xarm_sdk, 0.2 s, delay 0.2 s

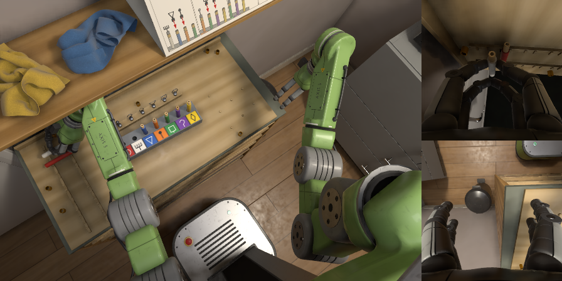R 389 -471 75, 0 0 -100, 0 100 0, 126, tips 18 -74 147, 18 74 147, -18 74 147, -18 -74 147. L 647 276 67, 8 65 -76, -100 4 -8, 9, tips 19 12 147, 18 -12 147, -18 -6 146, -18 5 145. Base. Camera 251 58 894, 18 -21 -96, -56 -83 8
right.set_servo_cartesian([389.4, -470.8, 75.0, 179.9, -0.1, 180.0])
right.set_gripper_position(850)
right.move_thumb(18.4, -73.8, 146.7)
right.move_index(18.4, 73.7, 146.7)
right.move_middle(-18.4, 73.7, 146.7)
right.move_ring(-18.4, -73.7, 146.7)
left.set_servo_cartesian([646.9, 276.2, 66.6, -174.3, 40.4, -88.4])
left.set_gripper_position(58)
left.move_thumb(18.7, 12.4, 146.7)
left.move_index(18.4, -12.2, 147.1)
left.move_middle(-18.4, -6.5, 145.5)
left.move_ring(-18.4, 4.9, 145.5)
base.move(0.0, 0.0, 0.0)

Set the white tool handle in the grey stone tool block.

right.set_servo_cartesian([388.7, -470.9, 75.2, 180.0, -0.1, 180.0])
left.set_servo_cartesian([568.5, 229.8, 78.2, -161.9, 24.3, -84.7])
left.set_gripper_position(0)
left.move_thumb(18.7, 3.1, 142.9)
left.move_index(18.4, 3.4, 140.4)
left.move_middle(-18.4, 4.6, 140.3)
left.move_ring(-18.4, -6.1, 140.3)
base.move(-0.2, -0.2, 0.0)
